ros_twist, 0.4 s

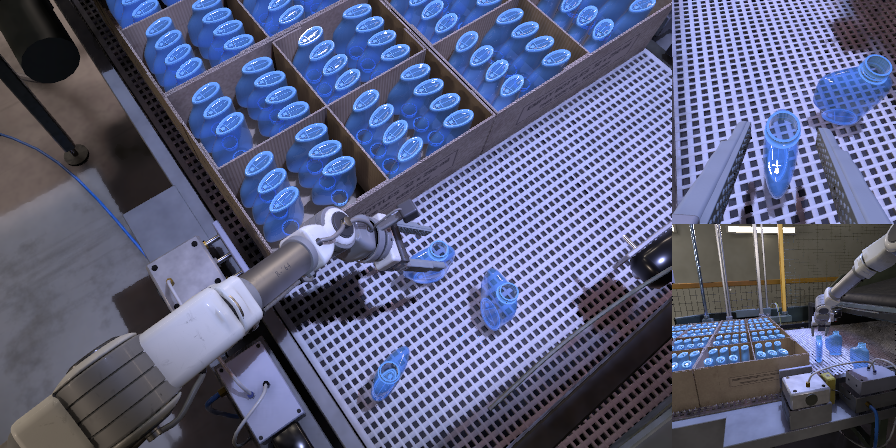R 823 34 755, 68 -24 -69, -33 -94 0, 56. Camera 511 -175 1622, 22 36 -91, 82 -57 -2

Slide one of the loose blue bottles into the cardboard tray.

twist: {linear: {x: 0.036, y: -0.014, z: -0.037}, angular: {x: 0.00, y: 0.00, z: 0.00}}
gripper: {position: 0.056}
